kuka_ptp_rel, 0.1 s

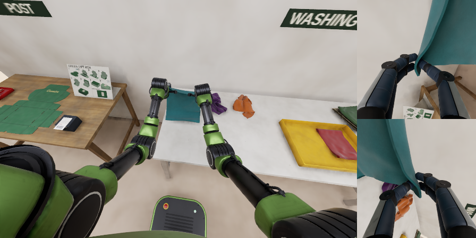R joints -17 39 73 -10 -87 20, 829 -55 272, 91 -7 -40, 40 -3 92, 0, tips 0 -8 146, 12 6 148, -12 8 147. L joints -3 36 80 0 -90 1, 836 188 283, 91 -3 -40, -40 1 -92, 0, tips 0 10 146, 12 -6 148, -12 -8 148. Torso joints 642. Base. Head 8 52. Camera 111 11 861, 61 9 -79, 14 -99 0

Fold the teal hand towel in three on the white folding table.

R: PTP_REL {A1 0.05, A2 0.09, A3 -0.27, A4 0.02, A5 0.19, A6 -0.01}
L: PTP_REL {A1 -0.06, A2 -0.02, A3 -0.06, A4 -0.03, A5 0.08, A6 0.05}
